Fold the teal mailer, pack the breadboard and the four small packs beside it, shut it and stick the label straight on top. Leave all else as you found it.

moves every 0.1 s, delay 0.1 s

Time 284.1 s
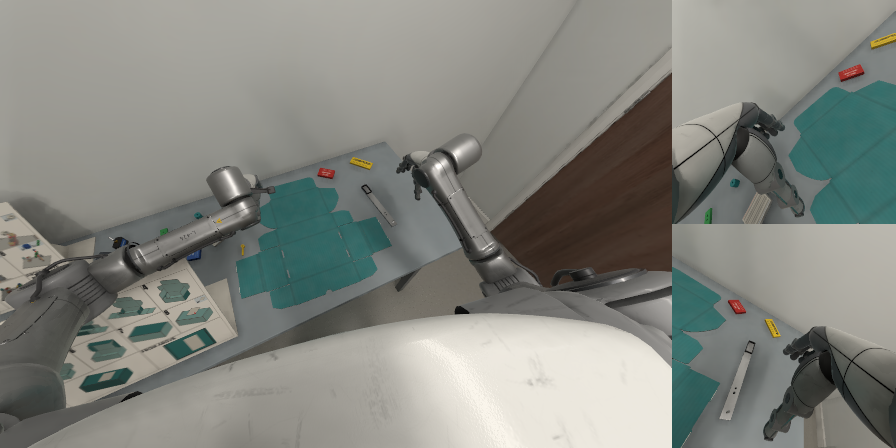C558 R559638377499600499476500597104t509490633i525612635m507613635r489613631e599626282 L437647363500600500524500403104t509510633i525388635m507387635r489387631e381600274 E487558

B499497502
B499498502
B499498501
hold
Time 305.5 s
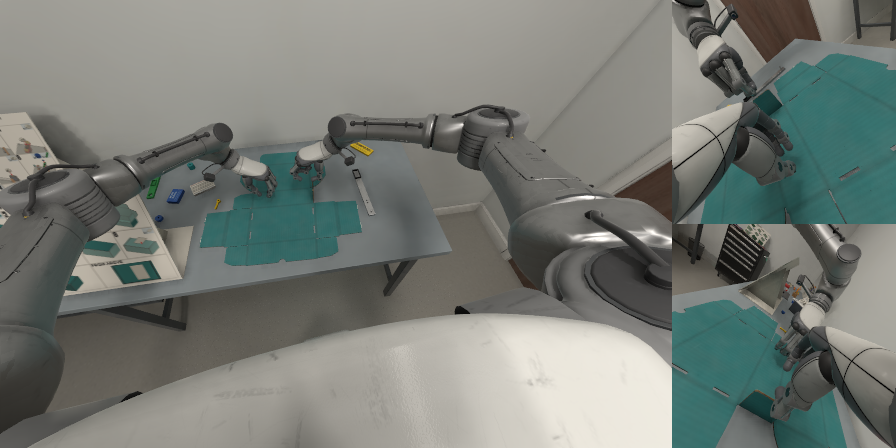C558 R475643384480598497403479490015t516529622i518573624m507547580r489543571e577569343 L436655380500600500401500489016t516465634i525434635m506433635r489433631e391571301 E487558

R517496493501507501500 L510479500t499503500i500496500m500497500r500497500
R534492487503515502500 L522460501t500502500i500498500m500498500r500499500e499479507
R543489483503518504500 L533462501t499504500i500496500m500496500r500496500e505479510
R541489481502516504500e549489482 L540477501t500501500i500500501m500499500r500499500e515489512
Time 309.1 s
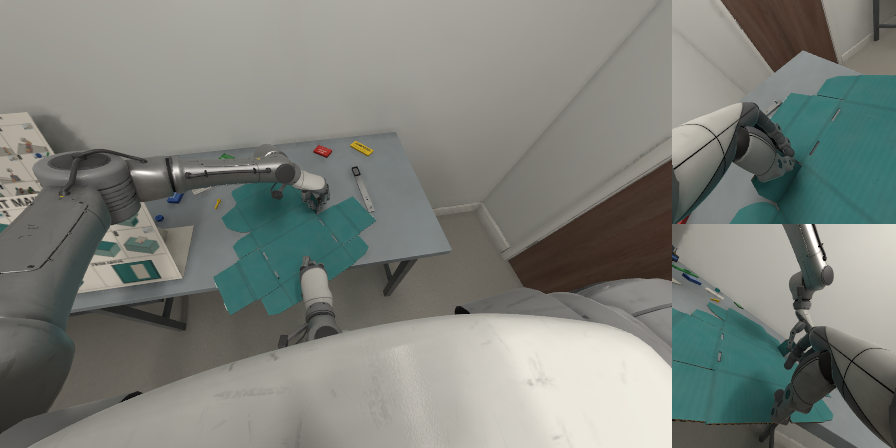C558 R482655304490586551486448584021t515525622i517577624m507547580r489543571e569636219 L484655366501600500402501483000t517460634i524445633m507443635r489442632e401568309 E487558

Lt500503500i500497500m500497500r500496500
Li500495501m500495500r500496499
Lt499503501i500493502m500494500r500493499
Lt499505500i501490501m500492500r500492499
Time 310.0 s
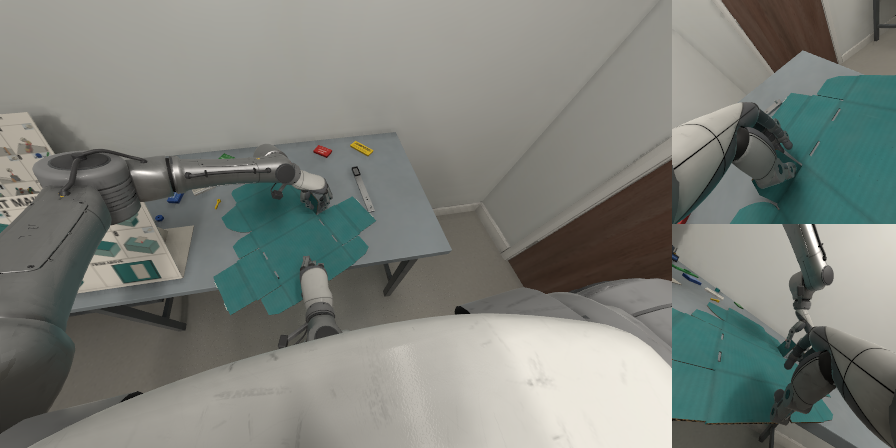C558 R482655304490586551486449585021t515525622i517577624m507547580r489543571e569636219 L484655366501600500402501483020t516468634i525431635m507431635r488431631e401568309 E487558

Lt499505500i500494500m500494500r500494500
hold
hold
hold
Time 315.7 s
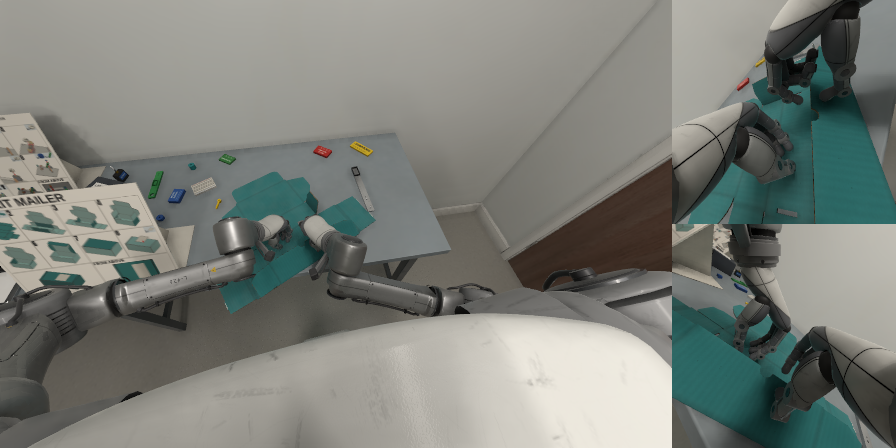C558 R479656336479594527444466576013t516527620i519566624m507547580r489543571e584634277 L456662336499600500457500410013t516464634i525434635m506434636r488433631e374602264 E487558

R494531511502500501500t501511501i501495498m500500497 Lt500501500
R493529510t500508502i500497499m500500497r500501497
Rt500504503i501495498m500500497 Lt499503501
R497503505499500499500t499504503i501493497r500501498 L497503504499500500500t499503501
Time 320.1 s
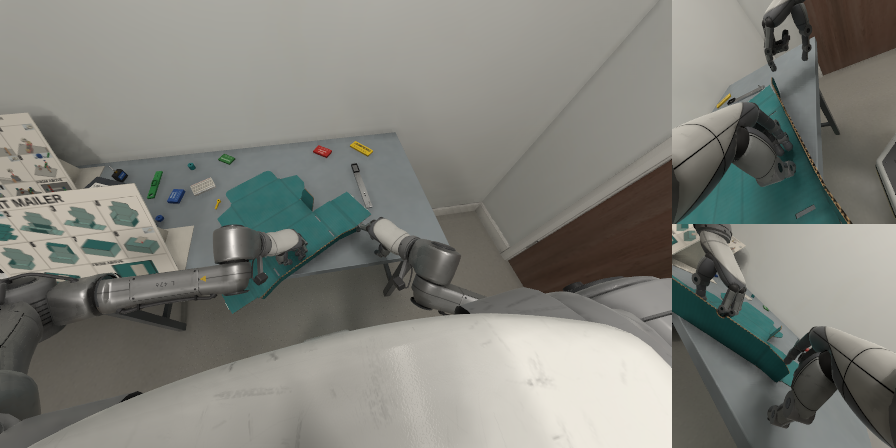C558 R524649329476593529441463572047t512507633i516595636m507547580r489543571e626613252 L469658319500600501423501436016t516466634i525433636m506433635r488433631e370594266 E487558

R501514502501499501500 L503521501
R500526502502499502500 L501517499
R499525502502500502500 L498515498
R496514507t500501500
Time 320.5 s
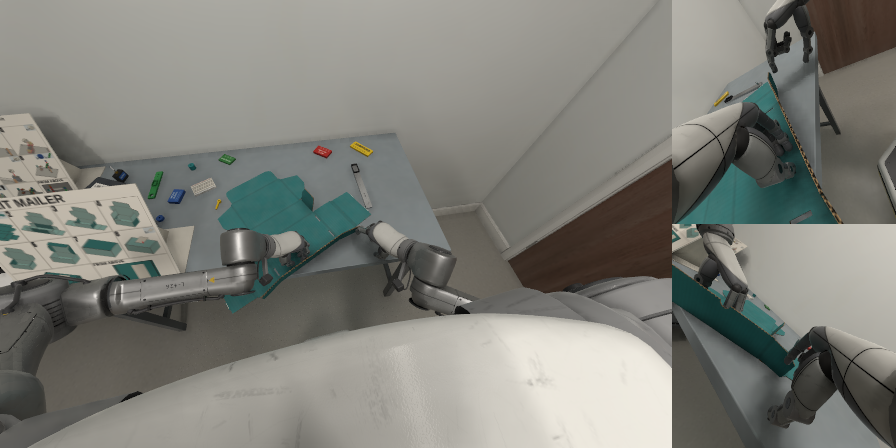C558 R524657330474592530441460570047t512507633i516595636m507547580r489543571e625615250 L470663321500600501423501436017t516467634i524434635m506433635r488433631e372597267 E487558

R489502520e493508522 Lt500495499i500502499m500501499
R482495530i500499499e491507539 Lt501491498i500504499m500502499
R479494530t500504500i500497500r500500499 Lt501490498i500505499
R477497523t500510499i500492500m500500498r500500497 Lt501487497i499507498m500502500
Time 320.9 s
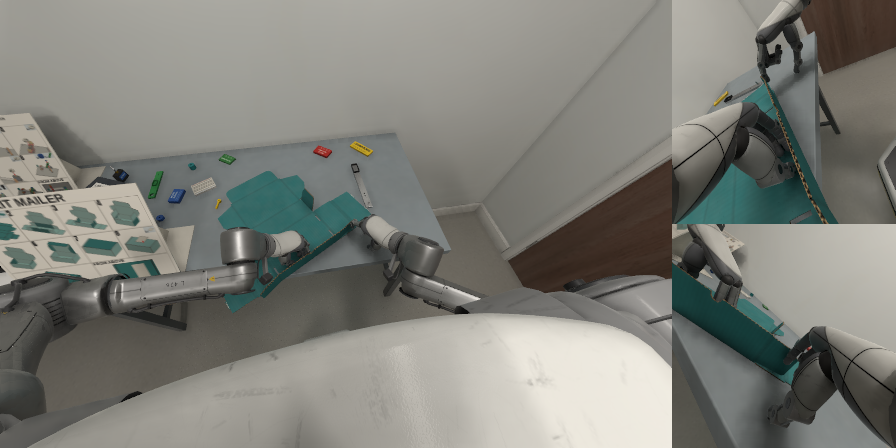C558 R519657339474591531442460570045t512508633i516592635m507547580r489543571e620618257 L469663321500600500423501436016t516467634i525434635m506434634r488433631e372597267 E487558

R474498516497500497500t501520498i501483499m500500496r500500497 Lt501486497
R471497511494500495500t501519497i502483498r500500497 Lt501488497
R471496505492500494500t501521495i502480496m500500497r500500497 Lt500491498i500499500
R473495497491500493500t500514496m500500497r500500497 Lt500493499
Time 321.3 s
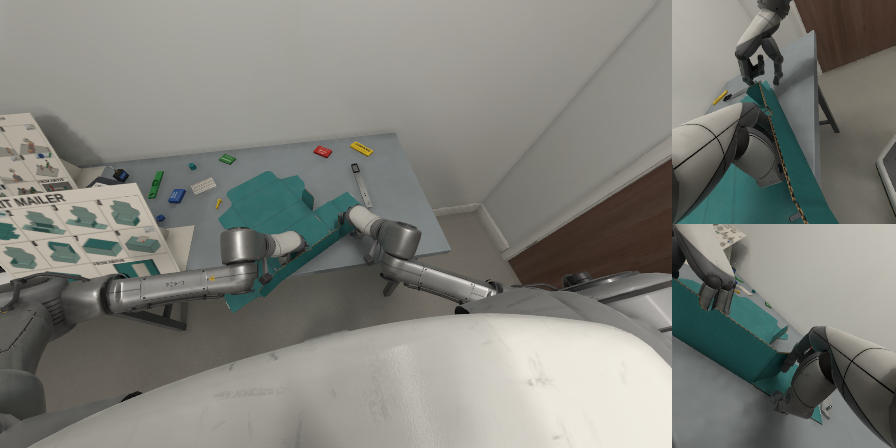C558 R508657346478594526440466573015t515529631i518572634m507547576r489543568e613622272 L469663321500600500423500436009t516464633i524441633m506436634r488433631e373596268 E487558

R476495490492499493500t499509497i501492497m500500497r500500497 Lt500493499
R479496485494499495500t498505498i501496498m500500498 Lt500493499m500499500
R481497481t497500499i500502498m500500501r500500501e484507506 Lt500494499i500499501
R481499476498500500500t499501495i499507497m500500502r500500504 Lt500493499
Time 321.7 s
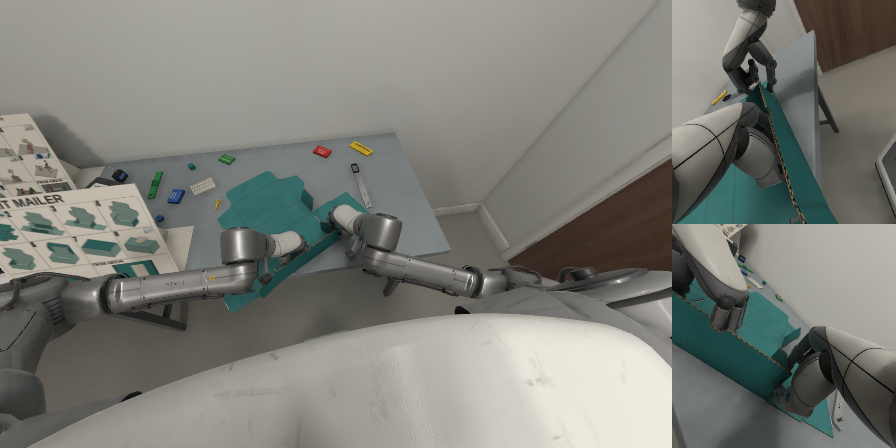C558 R499655341486598516437479575005t516534629i519563631m507547573r489543564e604623282 L469663320499600499423499436012t516466633i524439633m506436634r488433631e372596267 E487558

R488500480t499493498i501496494m499500507r500500507 Lt500492499
R494501484t496484504i503482491m499500505r500500504 Lt500493499
R498501490t496492506i504476488m500500501r500501499 Lt500494499
R499500495t499511501i505476486m500500497r500500497 Lt500495499
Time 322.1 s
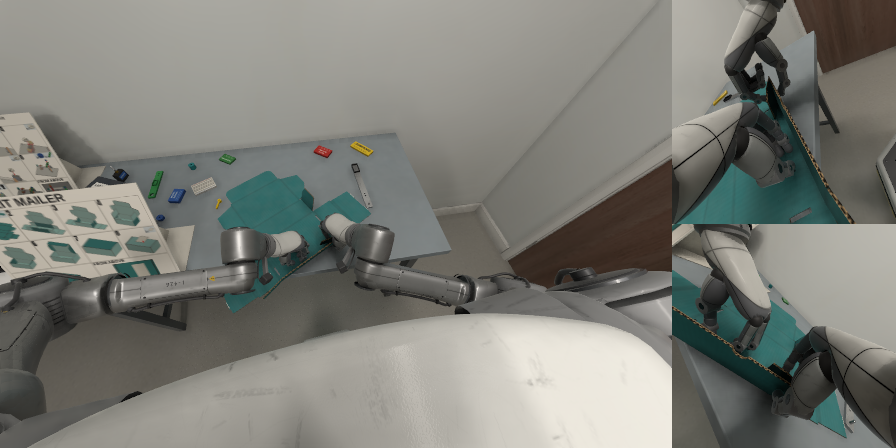C558 R496655333486598515438479575012t514523630i520554623m506547578r489543570e600627280 L470663321500600500423500436012t516465633i524438634m506435634r488433631e373596268 E487558

R498499497t500522496i503483488m500500497r500500497 Lt500495499i500499500
R498499497t500518495i502491494m500500497r500500497 Lt500495499
R498499497t502521489i502493496m500500497r500500497 Lt500493499i501500500
Rt504531480m500500497r500501497 Lt501490498i500501500m500501500
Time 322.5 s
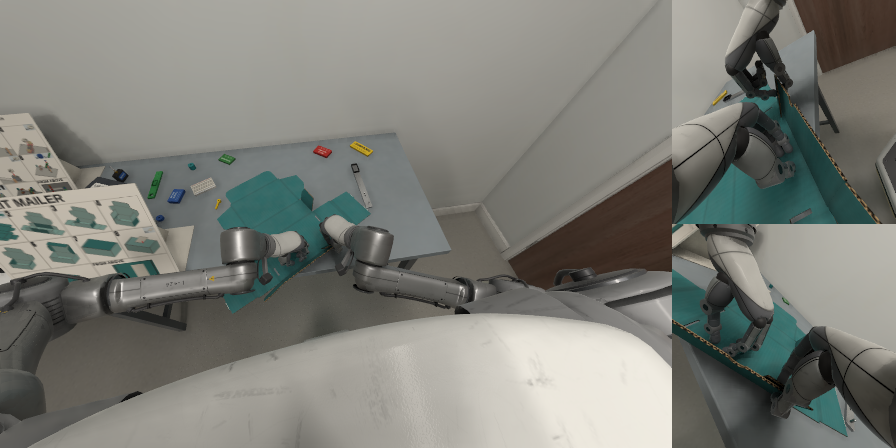C558 R495655332486598515438480575005t515524631i522544617m507547574r489544566e599627279 L469663320500600500423499436013t516466633i524438634m506435634r488433631e372596267 E487558

Rt505533479i502490494m500500497r500501497 Lt501488498i500502500
Rt503528489i502492496r500500498 Lt501488498
Rt500508500i501495498m500500501r500499501 L499514499t501489498
R499498498t499492502i500501499r500499502 Lt500491498i500499500
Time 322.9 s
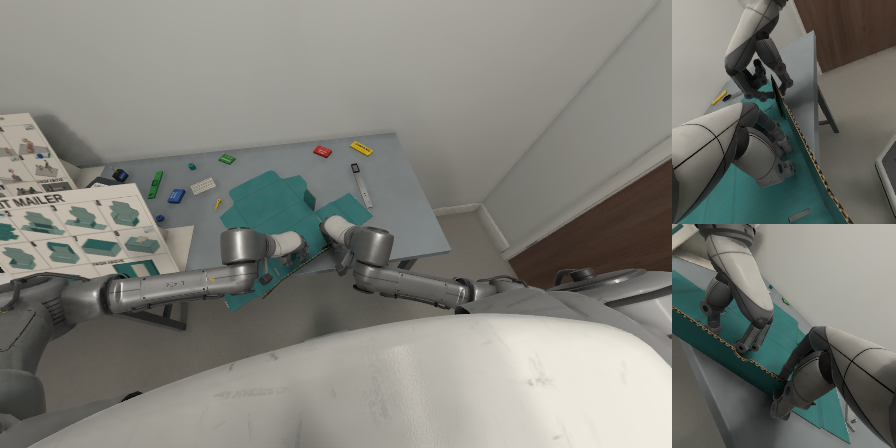C558 R495655332486598515438479576004t515527627i521547619m507547571r489544563e599628279 L469663320500600499423499436010t516464633i524440634m506436634r488433631e372596267 E487558

R499497498t499493501i500502500m500500502r500500502 Lt500494499i500498500
R499494499t501504499m500500502r500500503 Lt500496500i500497501m500499501
R501487500t501507499i499502501m500500502 Lt500497500
R501479502500499500500t500497496i498516502m500500502r500500503 L500512500t500497500
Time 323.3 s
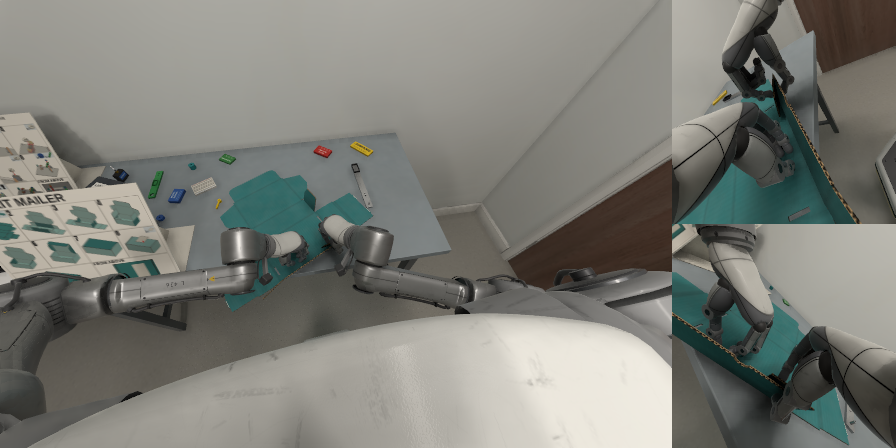C558 R495653332486598515438479575009t515523628i521550620m507547574r489544566e599628279 L470663320500600500423500436010t516464633i524439634m506436634r488433631e373596268 E487558

R503476508500495500500t499494495i496525502m500499503r500500503 L499501501t500497500
R504477515500489499500t500498495i496526502m500499504r500500503 L495491503t500498500i501497501m500498501
R506483521500484499500t501504497i498510502m500500502 L483488512
R508489523500481500500i500500502m500501503r500500502e528459539 L472492518t499504502i501496501m500498501
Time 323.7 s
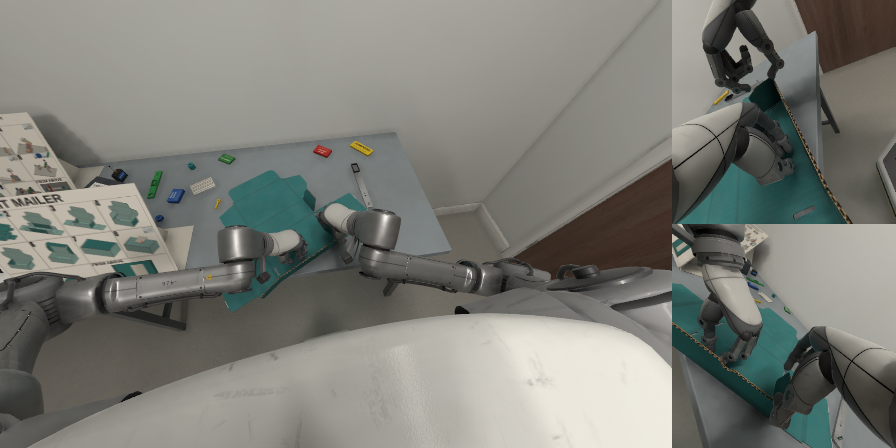C558 R496644335485598514429480568024t515521622i517577622m507546578r489544570e602623286 L468661321500600500424500436010t517462633i524437635m506435635r488433631e372595266 E487558

R509493523500480501500t501506500i500496501e529454538 L474502516t499504501m500498500
R509495524500480501500t500503500i500498499 L483509510m500499500
R509498526499480501500t500508499i501493497m500500498r500500498 L493514505t500501500
R509501526499480501500t500501500i500499500m499500500r500500501 L498516501
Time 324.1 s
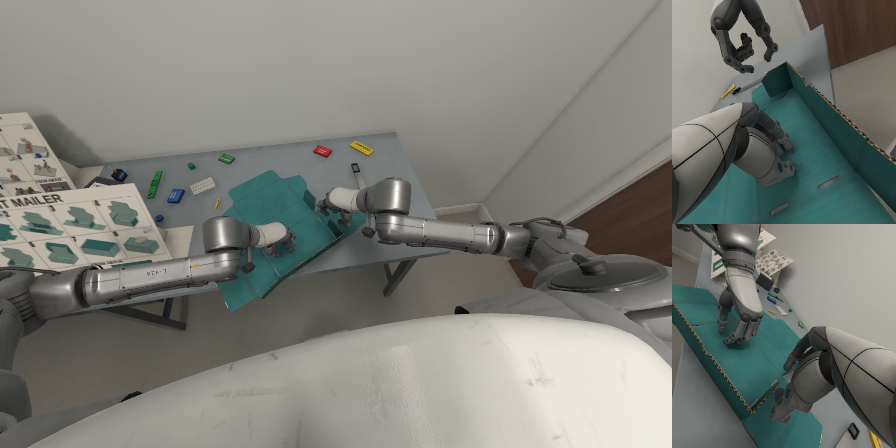C558 R499641345482598510413480545017t516527622i518573623m507547580r489544571e613605302 L458662327501600500424501436016t516466634i525434635m506433635r488433631e367589266 E487558

R509504526499480500500t500502500i500498500r499500500 L499515499
R509507526499480500500t500499501i500503502m500500502r500500501
R509509527499480501500i500502501 Li500498500
R510510527499481500500t500499500e487446537
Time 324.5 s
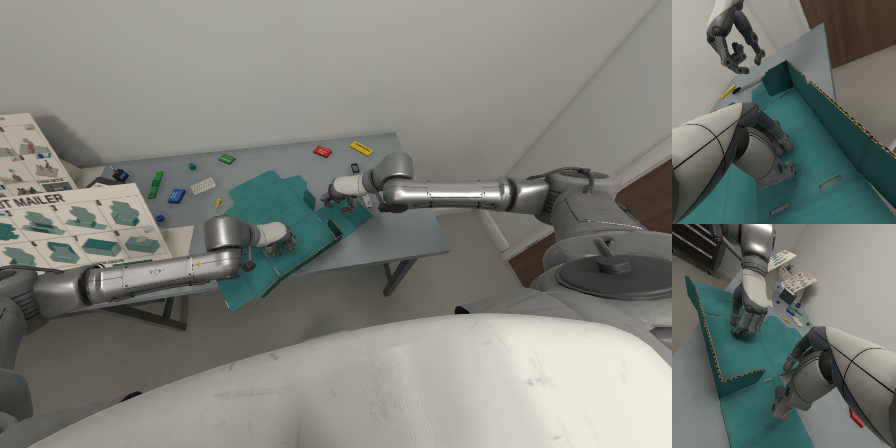C558 R502644356480598503404480517014t516529622i518572624m506547580r489544571e615584319 L458663328500600500423500436017t516467634i525435635m506433635r488433631e367589268 E487558

R511509528500481500500e483468527 Lt500498501
R510509527500481500500i500499500e481495516
R508509524499480500500 Li500498501
R508510524499479500500 Lm500499500
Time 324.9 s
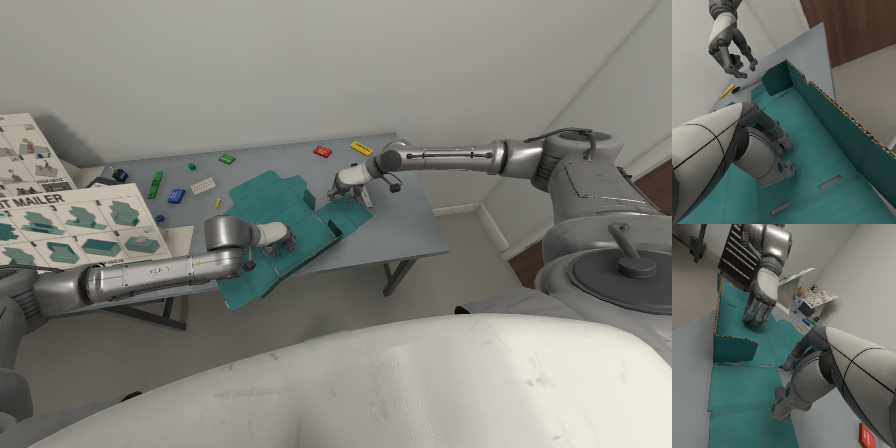C558 R506648367480598498403480490015t516528622i518573624m507547581r489543571e609571330 L458663328500600500423500436017t516466634i525433635m506433635r488433631e367589268 E487558

R508511524499479500500
R508512524499480499500
R508513524500480499500 Lt500498500i500498501
R508513524500480499500 Lm500501500
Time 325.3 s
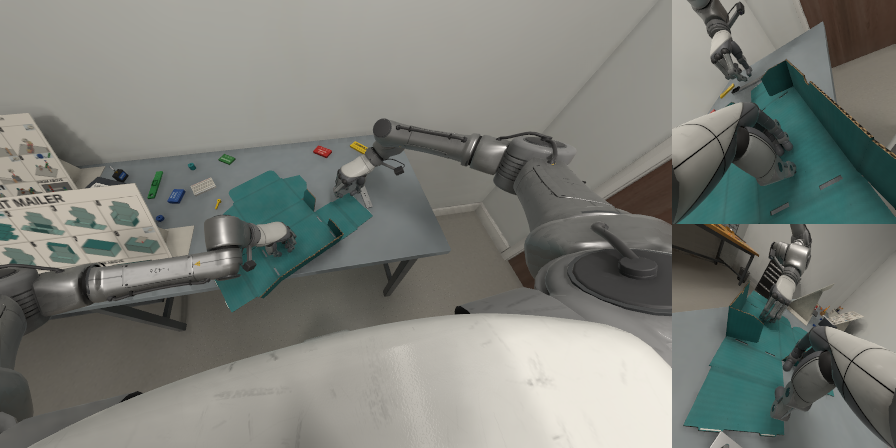C558 R510652377481598491410479462015t516528622i518572624m507547581r489543571e597577334 L458662328500600500423499436017t516466635i525434635m506432635r488433631e367589268 E487558

R508512525500480499500
R508511523500481498500 Li500497501
R505508514500488498500
Lt500497500
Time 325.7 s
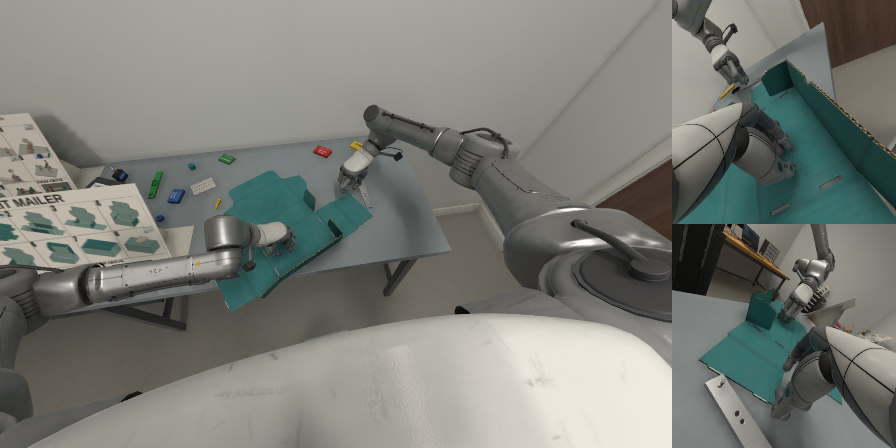C558 R513657386483598486424478438015t516528622i518572624m507547581r489543571e577580340 L459662328500600500423500436017t516466635i525434635m506433635r488433631e367589268 E487558

hold
hold
hold
Li500497501
R500501502
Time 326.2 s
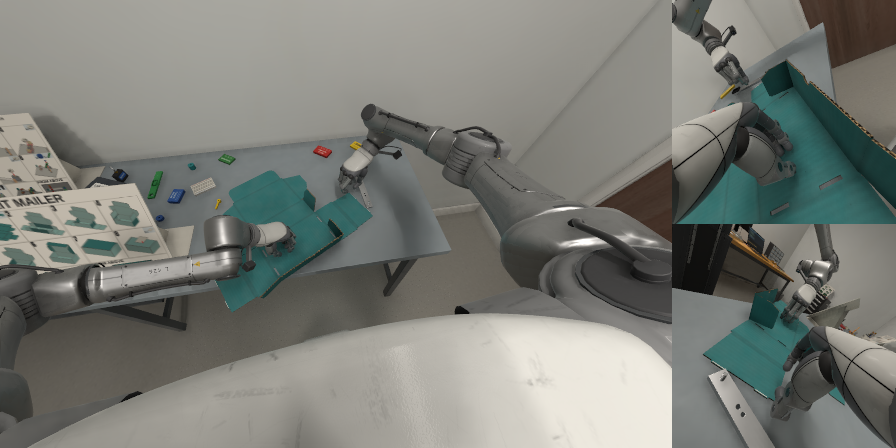C558 R514657387484598486425479437015t516528622i518572624m507547581r489543571e573580341 L458662328500600500423500436017t516466635i525434636m506433635r488433631e367589268 E487558

Li500496500
R500501501
hold
Li500498501
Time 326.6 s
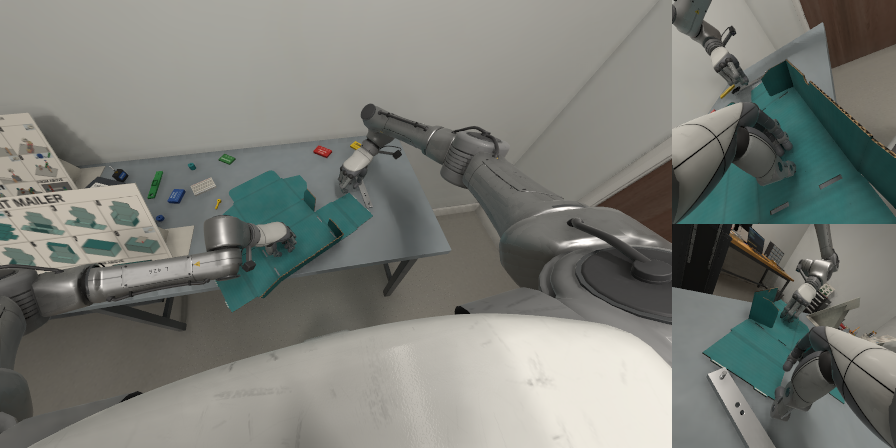C558 R514657387485598486425479437015t516528622i518572624m507547581r489543571e572580342 L458662328500600500423500436017t516466634i525432635m506433635r488433631e367589268 E487558

hold
R504500498500501500500
R509501494500503500500 Li501498501
R510509494500503500500
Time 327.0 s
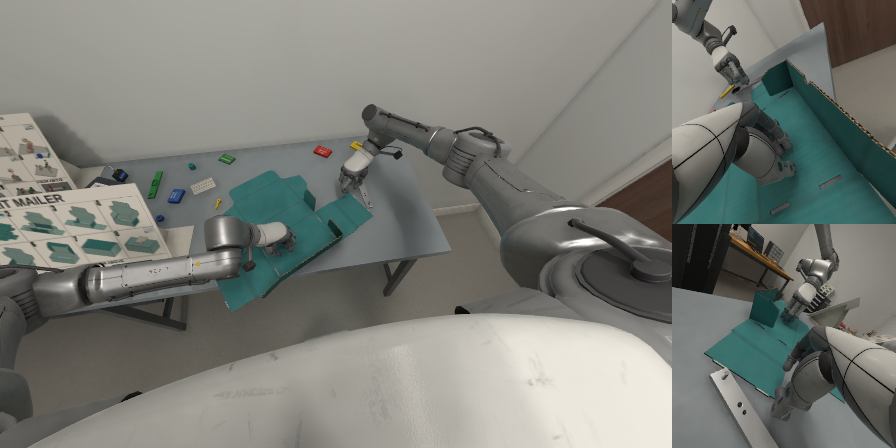C558 R515658387485598487424480438015t516528622i518572624m507547581r489543571e573580341 L459662328500600500423500436017t516466634i524432635m506433635r488433631e368589268 E487558

R506522497e493508498
R500525498 Lt501497499i501499500
R497516499
R496507497
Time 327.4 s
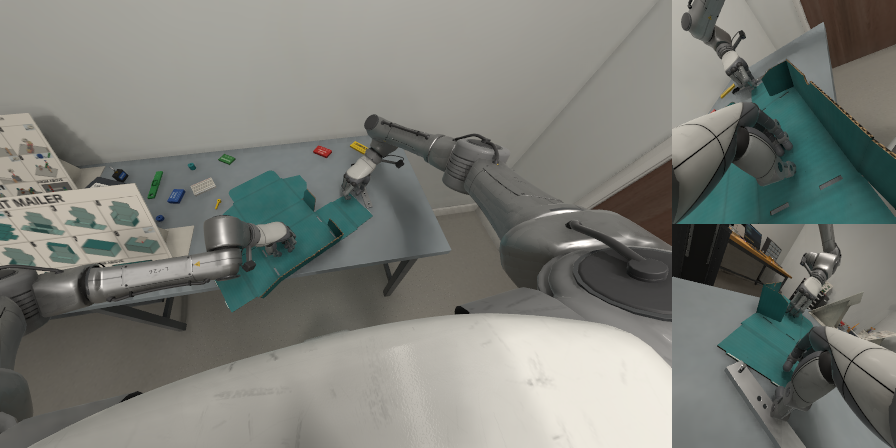C558 R517665385484598487423479440014t516529621i518572624m507547581r489543571e574583340 L458663328500600500424500435017t516466634i525433635m506433635r488433631e367589267 E487558

R495507494 Li500499501
R494506493498500502500t500501501
R493505493497500503500
R495503495494500506500 Lt501496500
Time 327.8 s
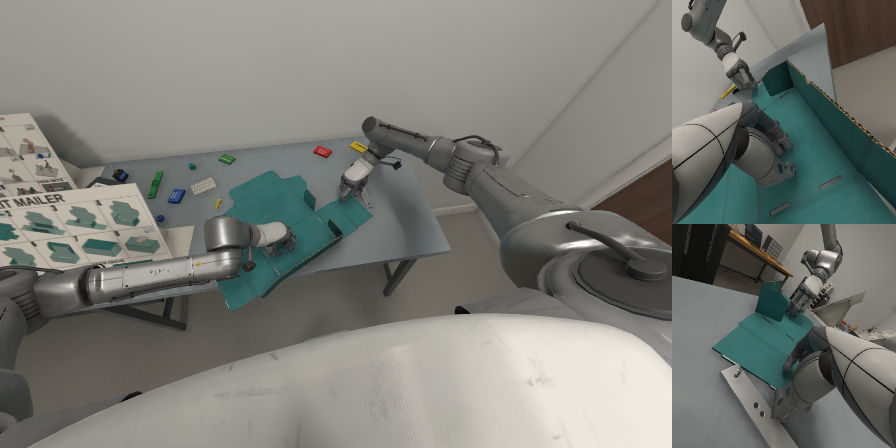C558 R514665384484598487423480440017t516526623i518572624m507547581r489543571e574584340 L458663328501600500424501436017t516467634i525433635m506433635r488433631e368589268 E487558

R497500497492500510500t501505500
R498498498492500510500t501507499 Lt501495500
R498498497t502509498
R497496496t502510498
